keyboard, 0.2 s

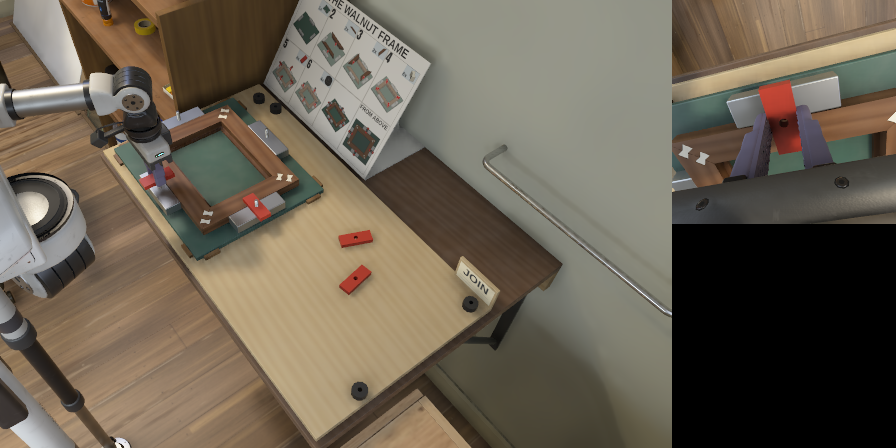R -331 937 862, 0 100 0, -60 0 80, 25. Base. Camera 1028, 4 78 62, 100 -5 0

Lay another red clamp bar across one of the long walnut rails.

> f14 x9
